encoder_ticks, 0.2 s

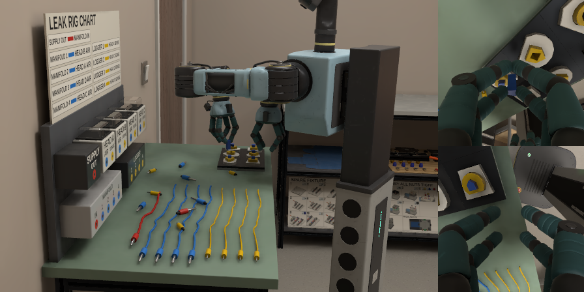R joints 77 12 -88 130 -100 98 102, 225 17 94, 0 0 -100, -96 -27 0, 23, tips 19 -19 131, 19 19 131, -19 19 131, -19 -19 131. L joints 88 16 -93 93 -85 91 -29, 406 5 87, -15 5 -99, -27 -96 -1, 0, tips 19 7 130, 19 -6 130, -19 -11 131, -19 13 131. Torso joints 710. Base. Camera -611 1530 542, 54 -80 -25, -82 -57 2
2924,2179,1052,3531,908,3165,3209,23,19,-19,131,19,19,131,-19,19,131,-19,-19,131,3044,2227,993,3105,1081,3089,1721,0,19,7,130,19,-6,130,-19,-11,131,-19,13,131,710,0,0,2048

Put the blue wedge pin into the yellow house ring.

2923,2179,1052,3531,907,3164,3210,23,19,-19,131,19,19,131,-19,19,131,-19,-19,131,3034,2103,983,2976,1057,3085,1563,0,19,5,129,19,-2,129,-19,-5,129,-19,8,129,710,0,0,2048
